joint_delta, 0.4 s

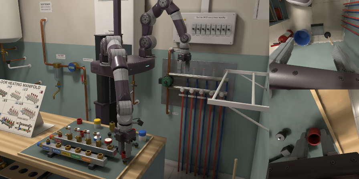R joints 37 80 16 46 0 38 55, 464 -494 898, 0 0 -100, 100 -3 0, 32. L joints 15 -1 37 117 0 27 -15, 324 257 1153, 0 0 -100, 0 100 0, 94. Torso joints 914. Base. Camera 1166 -1248 1505, -62 73 -28, 76 65 0

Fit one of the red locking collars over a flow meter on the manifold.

R500482504513500504499490 B500500500
